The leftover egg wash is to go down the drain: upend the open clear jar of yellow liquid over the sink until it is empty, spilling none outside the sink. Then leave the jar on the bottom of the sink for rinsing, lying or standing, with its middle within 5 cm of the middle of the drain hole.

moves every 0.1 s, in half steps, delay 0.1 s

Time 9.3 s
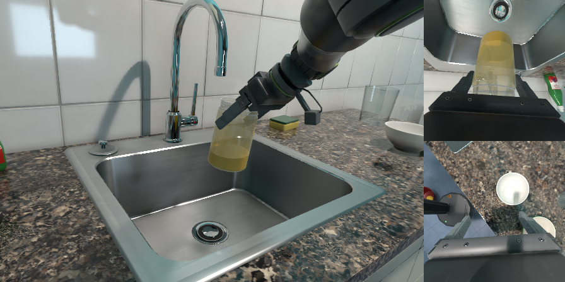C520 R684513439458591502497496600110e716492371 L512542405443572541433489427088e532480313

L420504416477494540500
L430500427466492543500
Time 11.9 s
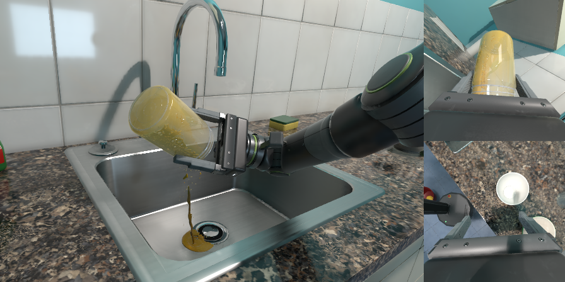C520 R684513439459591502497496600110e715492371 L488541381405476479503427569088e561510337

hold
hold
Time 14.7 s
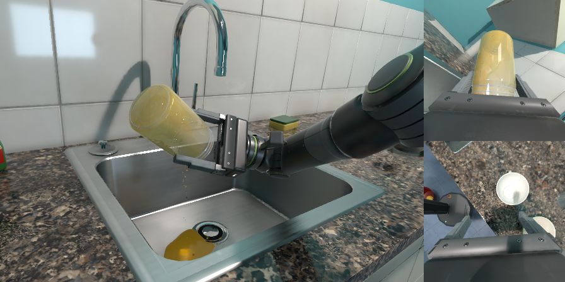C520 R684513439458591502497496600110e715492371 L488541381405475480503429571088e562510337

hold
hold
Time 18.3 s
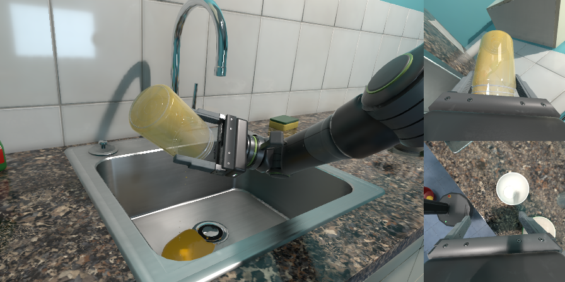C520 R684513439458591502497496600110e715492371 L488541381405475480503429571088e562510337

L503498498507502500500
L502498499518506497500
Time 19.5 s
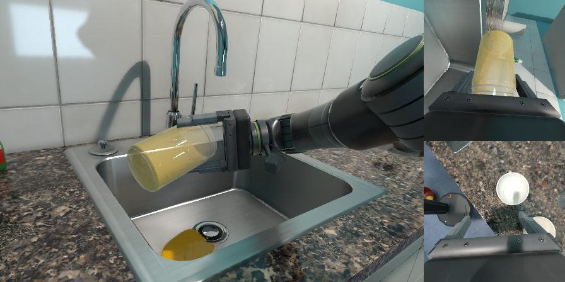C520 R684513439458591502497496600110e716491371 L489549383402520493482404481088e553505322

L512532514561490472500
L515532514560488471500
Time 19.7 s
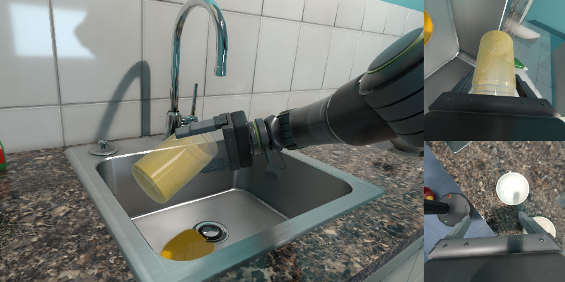C520 R684513439458591502497496600110e715491371 L490553385405531497473414458088e551504320

L516534516559484469500
L517534517557480466500
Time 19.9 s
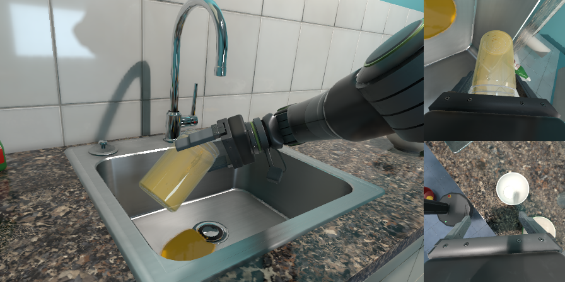C520 R684513439458591502497496600110e716491371 L491557387409542502466429438088e549503319

L521536520554476465500
L524536525551472465500
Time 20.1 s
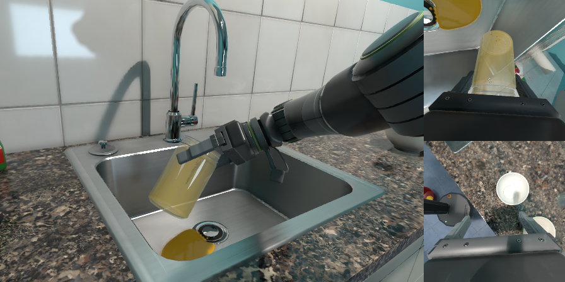C520 R684513439458591502497496600110e716491371 L493561389415553505463449422088e548501319

L529540531547468463500
L532542536543468463500
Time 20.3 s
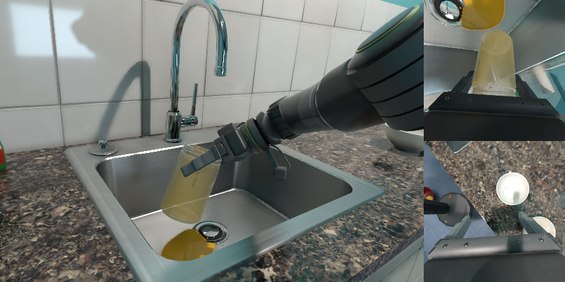C520 R684513439458591502497496600110e716491371 L496565392423563508467471410088e547501321

L536544538531476474500
L536546538517484483500
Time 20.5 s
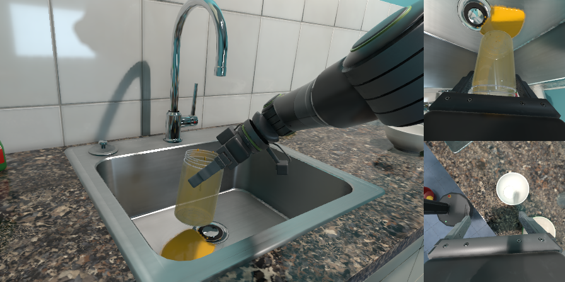C520 R684513439458591502497496600110e716491371 L499571396432572510476491403088e548501324

L527544528
L514538513
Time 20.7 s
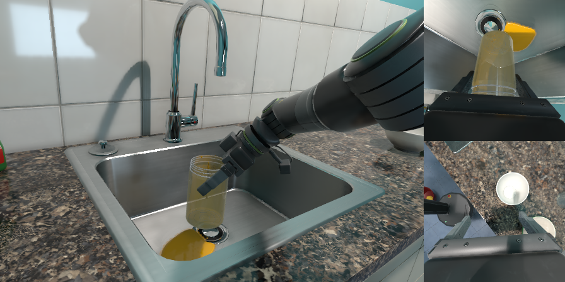C520 R684513439459591502497496600110e716491371 L503576400436576511482499402088e551504329

L507528503
L503516498
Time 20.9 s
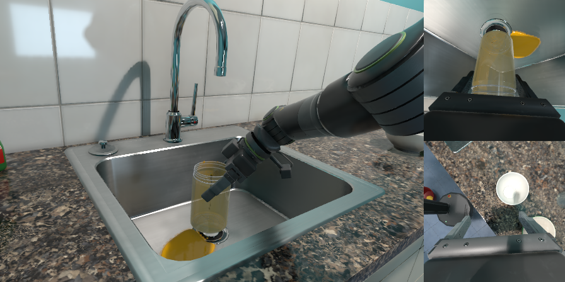C520 R685513440459591502497496600110e716492371 L504581402437577511483500401088e554506332

hold
hold
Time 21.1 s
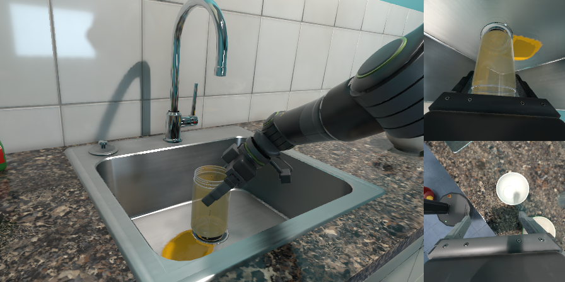C520 R684513439458591502497496600110e715492371 L504583403437577511483500401088e556507333

hold
L502498499
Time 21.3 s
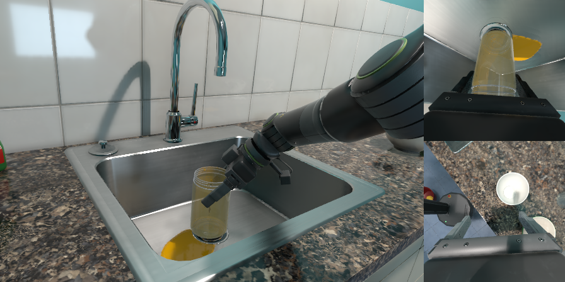C520 R684513439459591502497496600110e715492371 L504583402437577511483500401088e556507333

hold
L503496498502500499500
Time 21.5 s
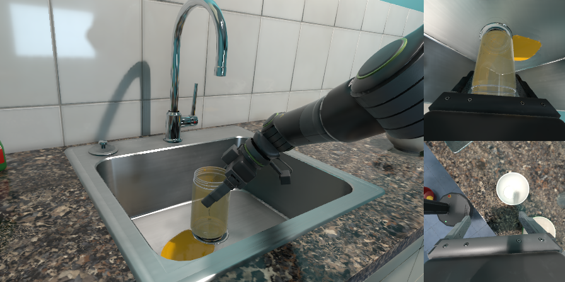C520 R684513439458591502497496600110e715492371 L504583402437577511483500401088e556507333

hold
hold
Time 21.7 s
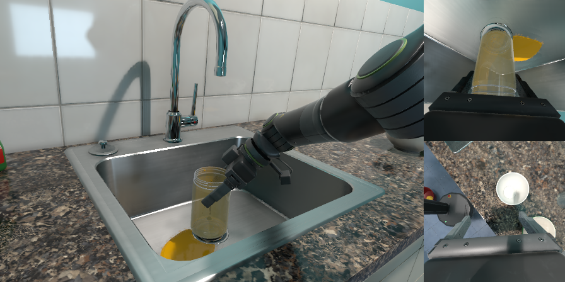C520 R684513439458591502497496600110e715492371 L505583403437577511483500402088e556507333

L501498497
L501502497
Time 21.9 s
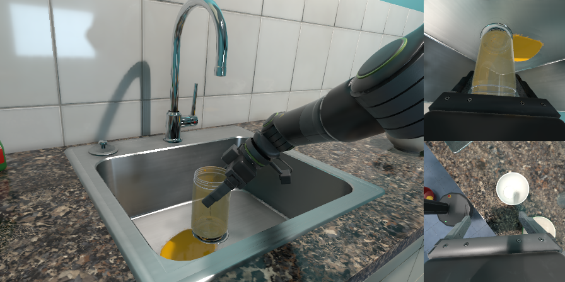C520 R684513439458591502497496600110e715492371 L505583403437577511483500402088e556506333

L502506499
L502506499
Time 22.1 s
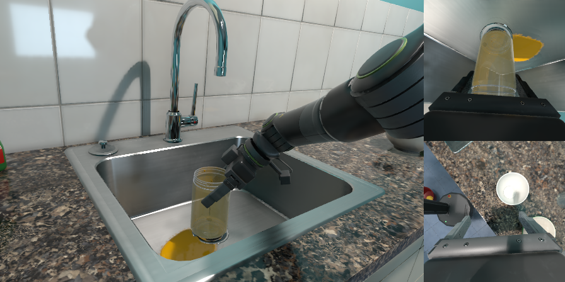C520 R684513439458591502497496600110e715492371 L504584402437577511483500402088e556507333

L503508498
L503508498
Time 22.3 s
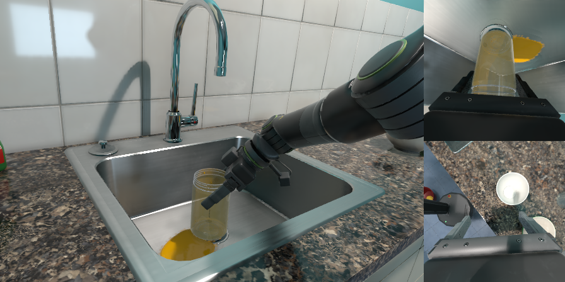C520 R684513439458591502497496600110e715492371 L504585403437577511483500401088e556507334

L501508497
L501508497
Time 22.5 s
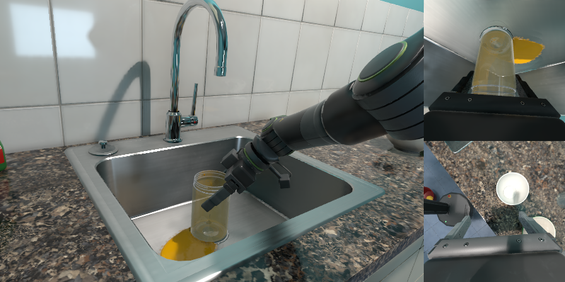C520 R684513439458591502497496600110e715492371 L505586403437577511483500402088e557507335

L501498497500500500500
L501496497
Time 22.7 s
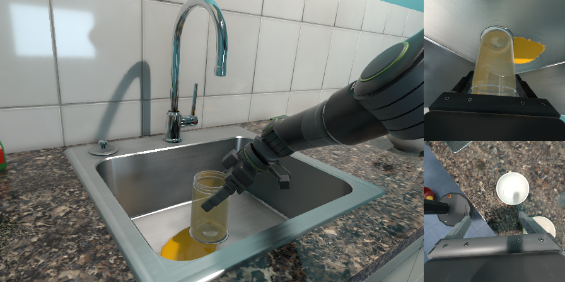C520 R685512439458591502497496600110e715491371 L505586403436576512483500402088e558507335

hold
hold
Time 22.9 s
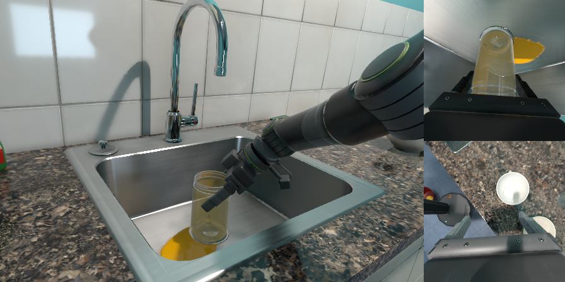C520 R684513439458591502497496600110e715491371 L504586403437576511483500402088e557507335

hold
hold
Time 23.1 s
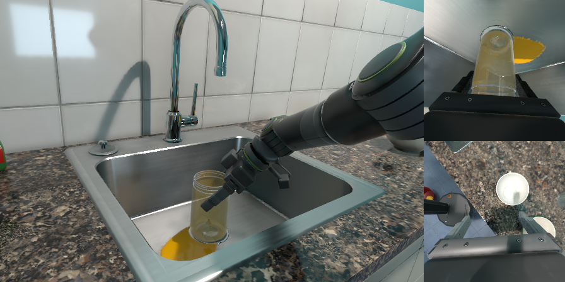C520 R684513439459591502497496600110e715491371 L504586403437577511483500402088e557507335

hold
L502498496500500500522
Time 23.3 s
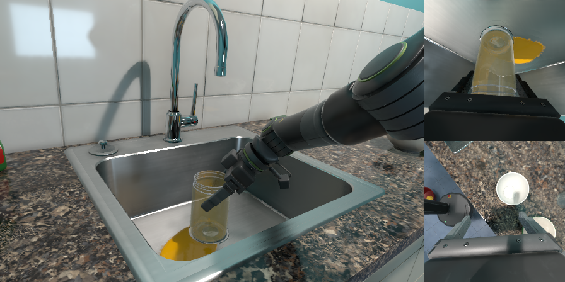C520 R684513439458591502497496600110e715492371 L504586403437577511483500402088e557507335

hold
hold
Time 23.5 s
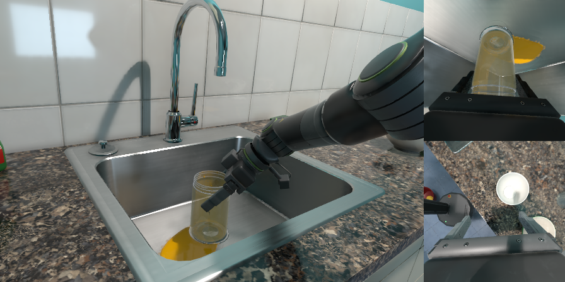C520 R684513439458591502497496600110e715492371 L504586403437577511483500402088e557507335

hold
hold
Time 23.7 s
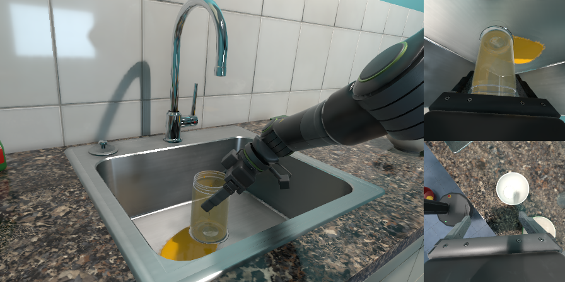C520 R684513439458591502497496600110e715492371 L504586403437577511483500402088e557507335

hold
hold
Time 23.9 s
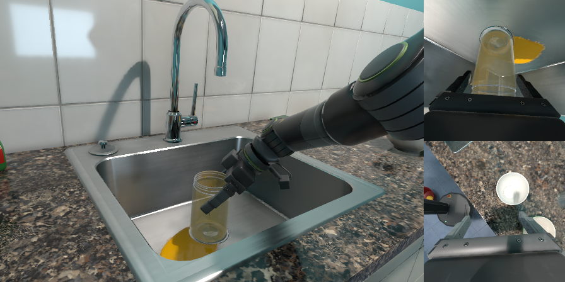C520 R684513439458591502497496600110e715492371 L504586402437577511483500402110e557507335

hold
L503494498
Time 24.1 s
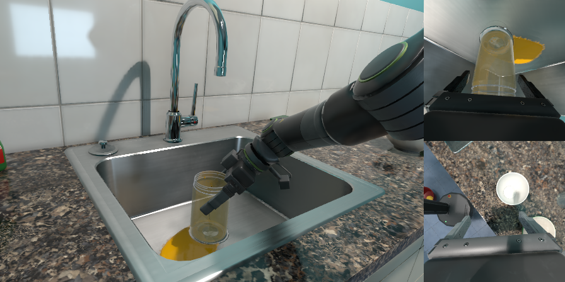C520 R684513439458591502497496600110e715492371 L504586402437577511483500402110e557507335

L509486496
L518476495
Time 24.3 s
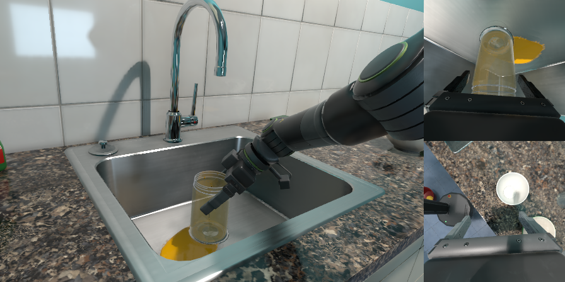C520 R684513439458591502497496600110e715492371 L505586403437577511483500402110e557507334

L528462495
L536448492
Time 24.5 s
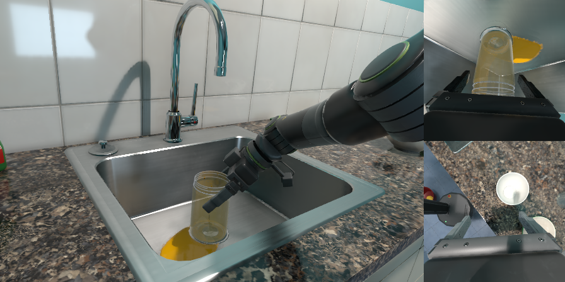C520 R684513439458591502497496600110e715492371 L506584402437577511483500402110e556507332

L545432491
L549420490499500496500
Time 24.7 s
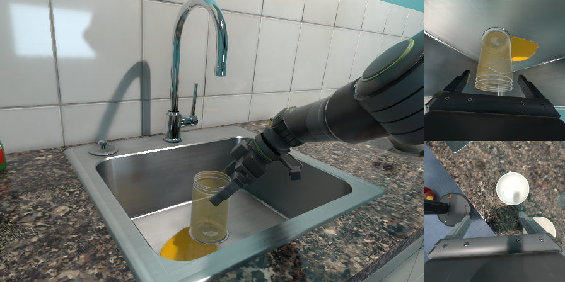C520 R684513439458591502497496600110e715492371 L510578402437577511483500402110e555507328

L545412491499500491500
L540408492498498487500
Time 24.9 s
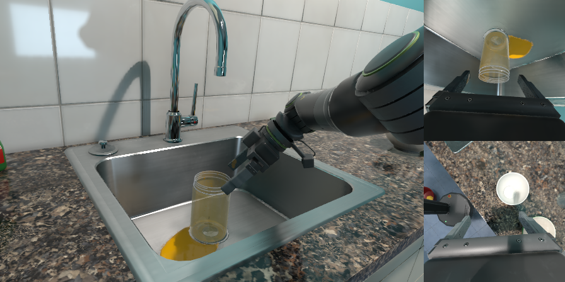C520 R684513439458591502497496600110e715492371 L514572401437577511482500402110e552505324

L534406493496498483500
L528410495495500482500
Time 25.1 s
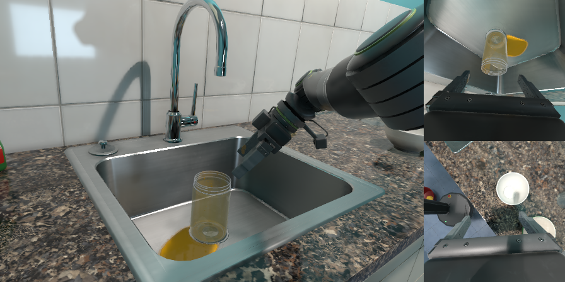C520 R684513439458591502497496600110e715491371 L520560400442580511483501401110e546500322

L518420495497500485500
L512438496499500491500
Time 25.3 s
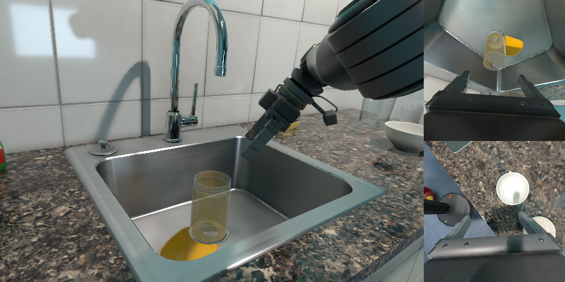C520 R684513439458591502497496600110e715491371 L523550399447584509483500402110e540492322

L508458497
L503476498
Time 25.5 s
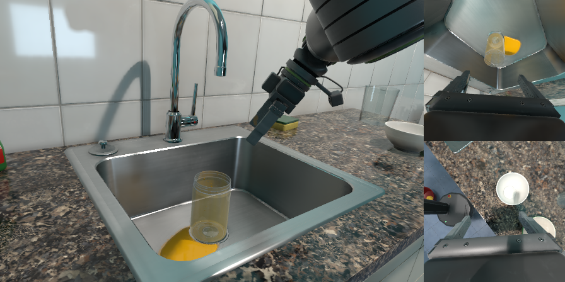C520 R684513439458591502497496600110e715491371 L525543399450586509482500402110e535486323

hold
L501496497
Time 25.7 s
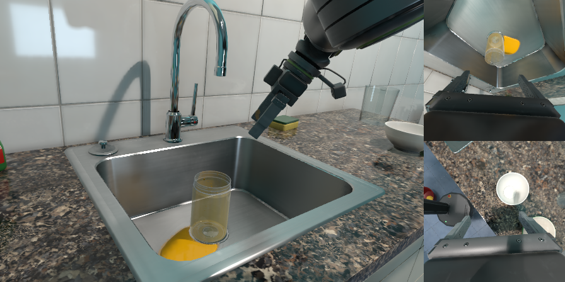C520 R684513439458591502497496600110e716491371 L525540399450586509483500402110e534484323

hold
hold
